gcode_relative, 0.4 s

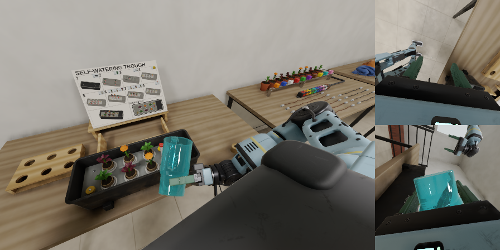R 336 -112 980, 32 94 11, -47 6 88, 85. L 326 342 1063, 0 0 -100, 100 -2 0, 69. Base. Head -32 41. Camera 128 -44 1415, 64 -39 -66, -52 -85 0

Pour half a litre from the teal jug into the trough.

T1 G91 G1 X0.6 Y0.0 Z2.7 A1.1 B1.1 C0.0 S75.0
